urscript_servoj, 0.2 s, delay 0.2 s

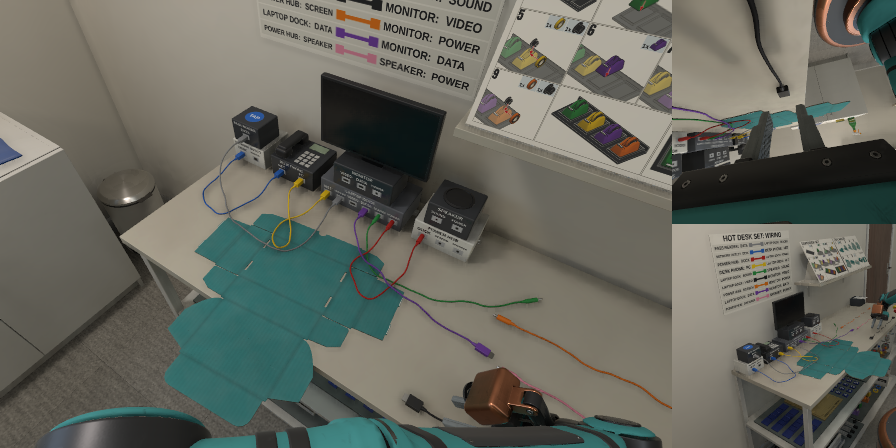R joints 41 7 108 32 105 -142, 519 -246 884, -11 77 -63, -99 -14 0, 31. Camera 226 -213 1555, 53 43 -73, 66 -76 3
servoj([0.7127, 0.1298, 1.8878, 0.5516, 1.8303, -2.4837])
rq_move(184)

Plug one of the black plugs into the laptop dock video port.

servoj([0.6812, 0.1056, 1.9476, 0.5615, 1.7793, -2.4789])
